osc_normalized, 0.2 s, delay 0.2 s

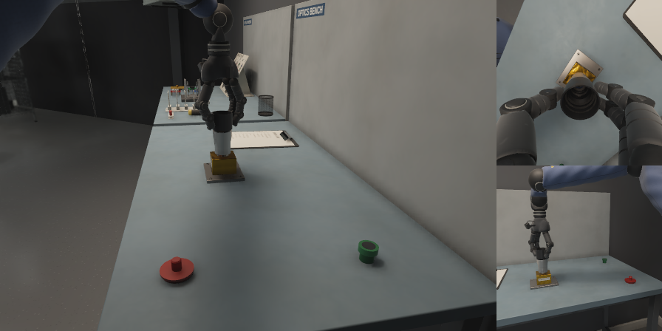R 683 -626 1016, 1 -1 -100, 82 -57 1, 52, tips 0 -38 176, 15 36 178, -15 37 178. Base. Camera -209 -893 1244, 91 19 -37, 21 -98 1

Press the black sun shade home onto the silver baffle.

[0.000, -0.003, 0.055, 0.000, 0.000, 0.000, 0.08, 0.000, -0.049, 0.000, 0.000, 0.037, 0.000, 0.000, 0.031, 0.000, 0.000, 0.000, 0.000]
